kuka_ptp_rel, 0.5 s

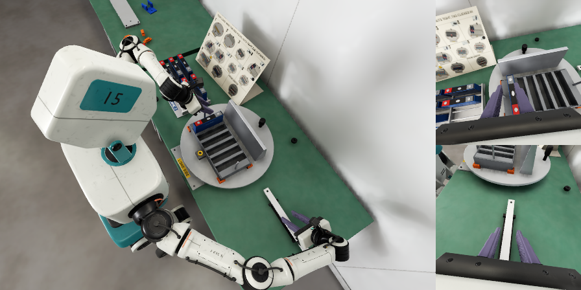R joints 87 64 -100 46 -47 88 -106, 495 -477 72, 7 57 -82, 99 -11 0, 44. L joints 96 35 -76 126 -111 96 79, 463 87 227, 57 -8 -82, -15 -99 0, 33. Torso joints 322. Base. Camera 106 -384 1096, 30 31 -90, 81 -59 6

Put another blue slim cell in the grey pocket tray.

R: PTP_REL {A1 -0.09, A2 -0.09, A3 0.00, A4 -0.23, A5 0.07, A6 0.05, A7 -0.14}
L: PTP_REL {A1 -5.43, A2 21.44, A3 5.79, A4 2.30, A5 8.49, A6 -13.08, A7 -32.15}
L: GRIP(39.8)
